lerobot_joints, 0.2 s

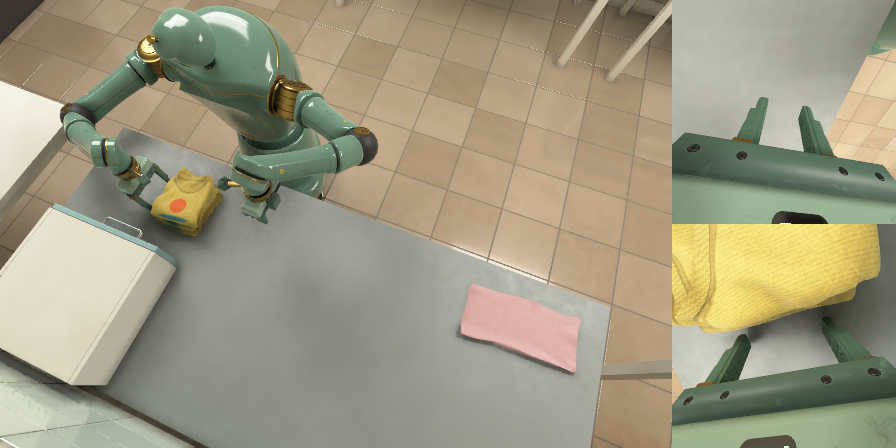R joints 106 28 -67 104 -127 118 125, 555 -56 20, -2 27 -96, 100 1 -1, 90. L joints 152 62 -101 105 164 -135 5, 521 326 134, -1 -1 -100, -100 1 1, 40. Torso joints 77. Base. Camera 838 676 1060, -35 -17 -92, -39 92 -2
{"right_j1.pos": 106.5, "right_j2.pos": 27.8, "right_j3.pos": -66.6, "right_j4.pos": 103.8, "right_j5.pos": -127.2, "right_j6.pos": 117.9, "right_j7.pos": 124.8, "right_grip.pos": 82, "left_j1.pos": 151.6, "left_j2.pos": 61.5, "left_j3.pos": -100.7, "left_j4.pos": 105.1, "left_j5.pos": 164.0, "left_j6.pos": -135.3, "left_j7.pos": 5.3, "left_grip.pos": 36, "t1.pos": 76.9, "forward.pos": 0.0, "left.pos": 0.0, "turn_left.pos": 0.0}

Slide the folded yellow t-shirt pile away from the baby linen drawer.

{"right_j1.pos": 106.5, "right_j2.pos": 26.3, "right_j3.pos": -66.9, "right_j4.pos": 103.0, "right_j5.pos": -127.7, "right_j6.pos": 117.7, "right_j7.pos": 125.6, "right_grip.pos": 82, "left_j1.pos": 151.6, "left_j2.pos": 61.5, "left_j3.pos": -100.7, "left_j4.pos": 105.1, "left_j5.pos": 164.0, "left_j6.pos": -135.3, "left_j7.pos": 5.3, "left_grip.pos": 36, "t1.pos": 76.9, "forward.pos": 0.0, "left.pos": -0.1, "turn_left.pos": 0.0}
